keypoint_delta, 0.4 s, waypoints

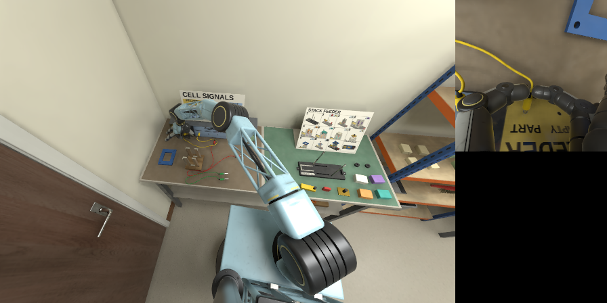R -325 970 757, -11 99 8, -99 -10 -5, 3, tips 0 -15 156, 30 122 159, 0 11 159, -30 122 159. Camera 1008, 0 84 55, 100 0 0

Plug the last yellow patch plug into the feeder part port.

R502500507495499500504500501t500517490i500487510m500474482r500487509
